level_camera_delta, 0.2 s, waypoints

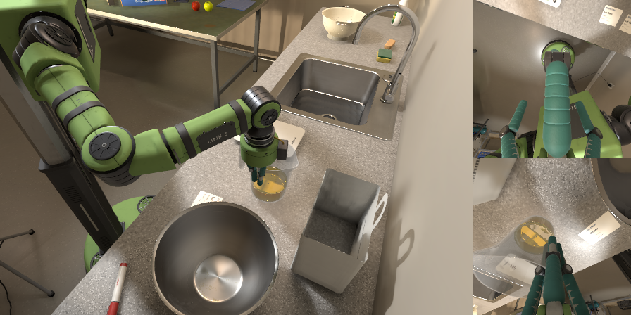R 58 545 462, 5 100 6, -65 8 -75, 6. L -186 224 806, 0 100 0, 31 0 -95, 102. Camera 673, 0 71 70, 100 0 0

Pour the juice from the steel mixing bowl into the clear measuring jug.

R499492500501500499494 L499500500500500500500
